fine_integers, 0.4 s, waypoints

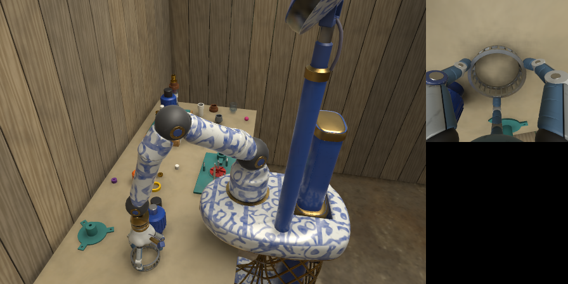R 409 191 35, 0 0 -100, 83 55 0, 99, tips 0 -58 147, 51 29 147, -49 28 147. Base. Camera 94 875 1042, 9 -81 -57, -99 -14 3
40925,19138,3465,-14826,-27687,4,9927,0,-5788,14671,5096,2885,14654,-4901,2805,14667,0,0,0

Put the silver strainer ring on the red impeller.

40866,18803,11561,-14826,-27689,-26,8434,0,-4422,14634,3294,1869,14572,-3099,1784,14564,10,20,0
